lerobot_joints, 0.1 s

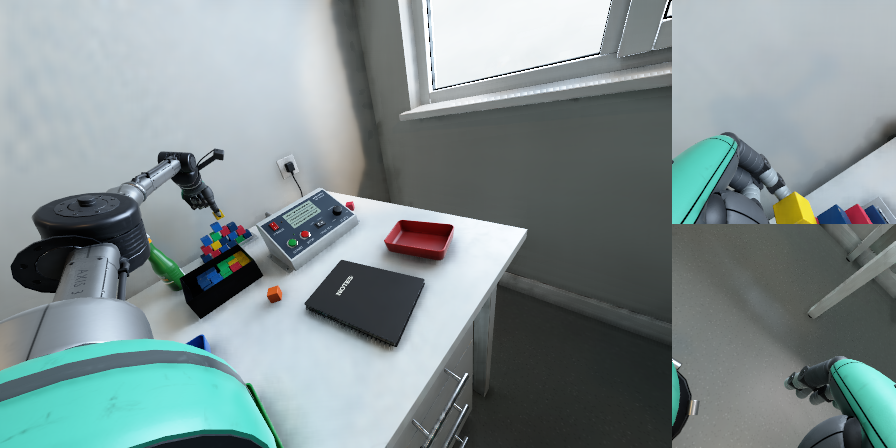R joints 51 109 -111 140 -17 -32 97, 168 -340 517, -33 0 -94, 94 0 -33, 96, tips 15 -12 123, 21 106 124, 4 106 125, -13 107 122, -28 104 102. L joints 8 107 -5 34 95 -58 38, 370 896 888, 6 6 -100, -7 -99 -7, 11, tips 15 -29 124, 15 -65 125, 6 -45 63, -10 -42 56, -22 -42 51. Torso joints 77. Base. Head 48 15. Camera 233 69 1116, 50 72 -48, 69 -67 -28
{"right_j1.pos": 50.9, "right_j2.pos": 109.3, "right_j3.pos": -111.4, "right_j4.pos": 140.4, "right_j5.pos": -16.7, "right_j6.pos": -32.1, "right_j7.pos": 97.2, "right_grip.pos": 100, "right_thumb_x.pos": 15.0, "right_thumb_y.pos": -12.0, "right_thumb_z.pos": 123.1, "right_index_x.pos": 21.1, "right_index_y.pos": 105.7, "right_index_z.pos": 124.2, "right_middle_x.pos": 4.0, "right_middle_y.pos": 106.2, "right_middle_z.pos": 125.3, "right_ring_x.pos": -12.5, "right_ring_y.pos": 106.7, "right_ring_z.pos": 121.6, "right_little_x.pos": -28.2, "right_little_y.pos": 104.4, "right_little_z.pos": 102.2, "left_j1.pos": 7.6, "left_j2.pos": 107.4, "left_j3.pos": -4.8, "left_j4.pos": 33.6, "left_j5.pos": 94.6, "left_j6.pos": -57.6, "left_j7.pos": 38.2, "left_grip.pos": 11, "left_thumb_x.pos": 15.2, "left_thumb_y.pos": -29.2, "left_thumb_z.pos": 124.3, "left_index_x.pos": 15.5, "left_index_y.pos": -64.9, "left_index_z.pos": 125.0, "left_middle_x.pos": 6.4, "left_middle_y.pos": -45.1, "left_middle_z.pos": 62.9, "left_ring_x.pos": -10.3, "left_ring_y.pos": -42.2, "left_ring_z.pos": 55.8, "left_little_x.pos": -21.9, "left_little_y.pos": -41.9, "left_little_z.pos": 50.5, "t1.pos": 77.3, "forward.pos": 0.0, "left.pos": 0.0, "turn_left.pos": 0.0, "pan.pos": 47.9, "tilt.pos": 15.0}

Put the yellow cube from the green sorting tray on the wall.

{"right_j1.pos": 50.9, "right_j2.pos": 109.2, "right_j3.pos": -111.4, "right_j4.pos": 140.3, "right_j5.pos": -16.8, "right_j6.pos": -32.1, "right_j7.pos": 97.3, "right_grip.pos": 100, "right_thumb_x.pos": 14.9, "right_thumb_y.pos": -11.9, "right_thumb_z.pos": 123.1, "right_index_x.pos": 21.1, "right_index_y.pos": 105.6, "right_index_z.pos": 124.3, "right_middle_x.pos": 3.9, "right_middle_y.pos": 106.2, "right_middle_z.pos": 125.3, "right_ring_x.pos": -12.6, "right_ring_y.pos": 106.7, "right_ring_z.pos": 121.6, "right_little_x.pos": -28.2, "right_little_y.pos": 104.3, "right_little_z.pos": 102.2, "left_j1.pos": 7.9, "left_j2.pos": 107.0, "left_j3.pos": -5.2, "left_j4.pos": 34.1, "left_j5.pos": 94.0, "left_j6.pos": -56.9, "left_j7.pos": 38.7, "left_grip.pos": 0, "left_thumb_x.pos": 16.1, "left_thumb_y.pos": -41.0, "left_thumb_z.pos": 120.9, "left_index_x.pos": 16.4, "left_index_y.pos": -53.9, "left_index_z.pos": 121.7, "left_middle_x.pos": 6.5, "left_middle_y.pos": -44.4, "left_middle_z.pos": 62.7, "left_ring_x.pos": -10.6, "left_ring_y.pos": -42.4, "left_ring_z.pos": 55.7, "left_little_x.pos": -21.4, "left_little_y.pos": -41.9, "left_little_z.pos": 50.4, "t1.pos": 77.3, "forward.pos": 0.0, "left.pos": 0.0, "turn_left.pos": 0.0, "pan.pos": 47.8, "tilt.pos": 15.1}
